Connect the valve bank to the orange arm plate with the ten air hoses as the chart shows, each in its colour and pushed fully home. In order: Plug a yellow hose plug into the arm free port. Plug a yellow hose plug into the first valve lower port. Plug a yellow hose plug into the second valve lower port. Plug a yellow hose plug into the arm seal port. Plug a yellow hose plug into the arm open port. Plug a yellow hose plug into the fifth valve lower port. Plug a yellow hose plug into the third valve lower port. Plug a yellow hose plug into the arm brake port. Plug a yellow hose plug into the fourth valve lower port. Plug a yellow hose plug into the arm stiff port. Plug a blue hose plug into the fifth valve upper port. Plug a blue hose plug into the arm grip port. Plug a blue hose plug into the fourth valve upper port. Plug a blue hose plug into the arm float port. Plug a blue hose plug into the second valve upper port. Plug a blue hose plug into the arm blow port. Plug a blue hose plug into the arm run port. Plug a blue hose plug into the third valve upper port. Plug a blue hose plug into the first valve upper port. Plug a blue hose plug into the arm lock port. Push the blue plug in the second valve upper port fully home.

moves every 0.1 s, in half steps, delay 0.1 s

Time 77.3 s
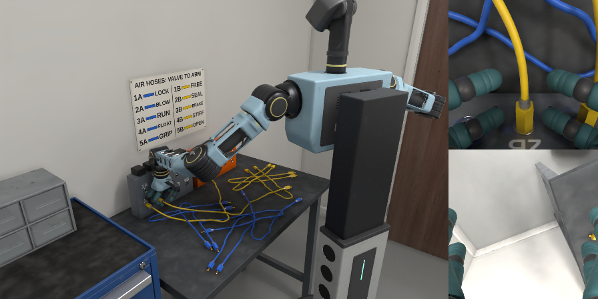C522 R638627608501600499411500454112t519434631i519566631m481566631r481434631e698579561 L432670533497600502437500423034t519525609i519475609m481475609r481525610e480598472

L568428487498508498500e503480448
L594440501498514496500
L614462520496522496500
L629482538496528496500
L637494550498530496500
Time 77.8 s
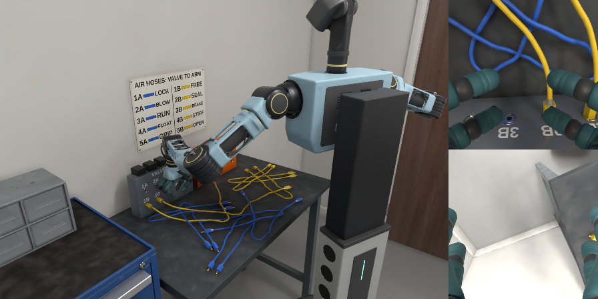C522 R638627608500600499411500454112t519434631i519566631m481566631r481434631e698579561 L452659535498600500428498431034t519525609i519475609m481475609r481525609e481596464

L641498554500532496500
L643496552500532498500
L643496550500534498500
L645496552500534498500
L645496552500534498500e529546550
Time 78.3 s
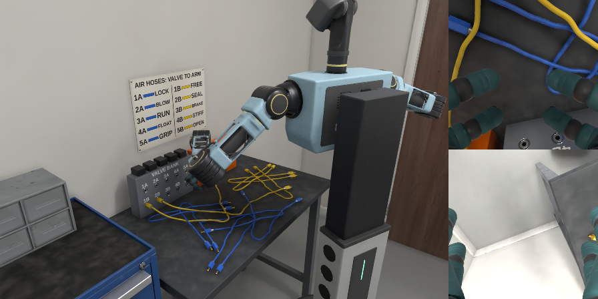C522 R638627608500600500411500454112t519434631i519566631m481566631r481434631e698579561 L477659545498600500415498447034t519525609i519475609m481475609r481525609e484601469

L645496554500532498500
L645496556500532498500
L641498554500532498500
L633498552500530498500
L609498543500526498500
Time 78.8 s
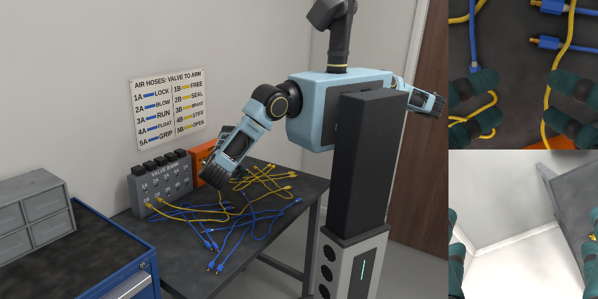C522 R638627608500600500411500454112t519434631i519566631m481566631r481434631e698579561 L505659556498600499406498467034t519525609i519475609m481475609r481525609e491610482

L582498533500518498500
L548498519500512498500
hold
hold
L502500498
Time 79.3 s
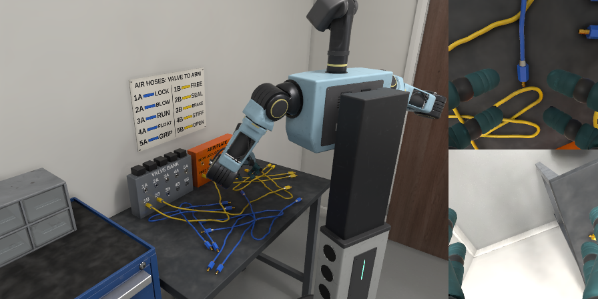C522 R638627608500600499411500454112t519434631i519566631m481566631r481434631e698579561 L516658561499600499403499475034t519525609i519475609m481475609r481525609e495613489

hold
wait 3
L498500496
hold
L498500496
hold
